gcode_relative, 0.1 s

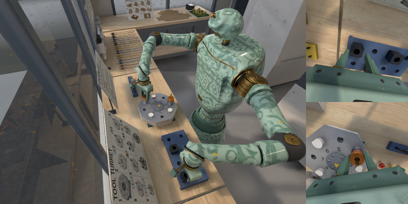R 539 -69 925, 1 0 -100, 47 -88 0, 42. L 478 447 902, 0 0 -100, -1 -100 0, 48. Base. Camera 674 628 1621, -18 -66 -73, -96 29 -3

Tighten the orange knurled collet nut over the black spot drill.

T1 G91 G1 X-0.8 Y0.7 Z-0.1 A0.4 B-0.1 C-12.4 S31.5
